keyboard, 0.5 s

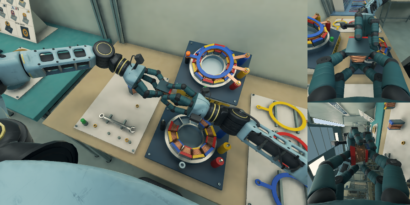R 46 385 284, -91 -9 39, -8 100 3, 31, tips 19 -22 132, 19 25 132, -19 10 131, -19 -7 131. L 20 400 314, 84 42 -35, -38 0 -92, 25, tips 19 19 130, 19 -22 130, -19 -4 131, -19 5 131. Base. Camera 1446, 0 83 55, 100 0 0

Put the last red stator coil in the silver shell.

R> x20 thumb 0 27 -13 index 0 -40 -22 middle 0 -35 -26 ring 0 35 -28 L> x15
